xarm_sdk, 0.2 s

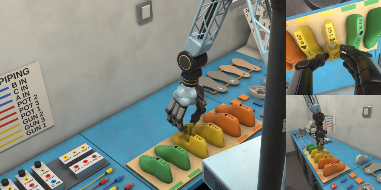R 562 50 124, 3 10 -99, 4 99 10, 34, tips 0 -26 176, 30 27 181, 0 31 180, -30 44 178. Camera -557 699 1067, 78 -33 -53, -44 -89 -9
arm.set_servo_cartesian([561.8, 49.9, 123.6, 174.4, 1.6, 177.6])
arm.set_gripper_position(189)
arm.move_thumb(0.0, -25.8, 175.6)
arm.move_index(30.3, 27.3, 180.6)
arm.move_middle(0.0, 31.4, 179.9)
arm.move_ring(-30.3, 44.4, 178.4)

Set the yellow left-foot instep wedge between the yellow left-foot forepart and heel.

arm.set_servo_cartesian([552.8, 51.5, 123.5, 174.1, 1.5, 177.7])
arm.set_gripper_position(108)
arm.move_thumb(0.0, -12.1, 171.0)
arm.move_index(30.3, 18.8, 178.6)
arm.move_middle(0.0, 20.2, 177.3)
arm.move_ring(-30.3, 44.0, 178.5)
